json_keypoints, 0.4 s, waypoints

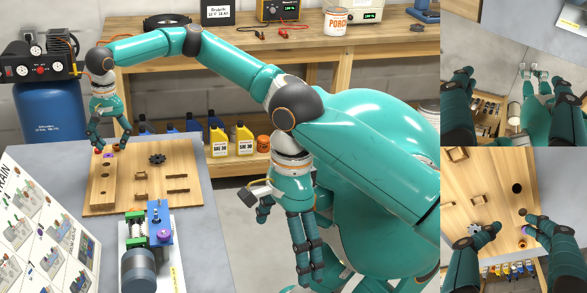R 530 -394 94, 0 1 -100, 88 -48 0, 39, tips 0 -29 146, 12 27 147, -12 27 147. L 394 266 228, 0 0 -100, 0 -100 0, 126, tips 0 75 145, 12 -74 147, -12 -74 147. Base. Camera 716 741 742, -35 -79 -51, -91 41 -1
{"right": {"points": [530.1, -394.5, 214.2, 504.6, -379.3, 94.3, 556.2, -407.8, 94.2], "thumb": [0.0, -28.8, 145.9], "index": [11.5, 27.1, 146.8], "middle": [-11.5, 27.3, 146.7]}, "left": {"points": [394.2, 266.3, 347.9, 394.3, 193.1, 228.0, 394.2, 339.2, 227.9], "thumb": [0.0, 75.1, 145.4], "index": [11.5, -74.1, 146.5], "middle": [-11.5, -74.1, 146.5]}, "base": [0.0, 0.0, 0.000]}

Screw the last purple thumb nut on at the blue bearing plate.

{"right": {"points": [530.4, -453.8, 181.7, 504.2, -441.3, 61.5, 557.8, -466.0, 61.8], "thumb": [0.0, -28.9, 145.9], "index": [11.5, 27.2, 146.8], "middle": [-11.5, 27.4, 146.6]}, "left": {"points": [394.2, 266.3, 348.0, 394.4, 193.2, 228.0, 394.2, 339.3, 228.0]}}
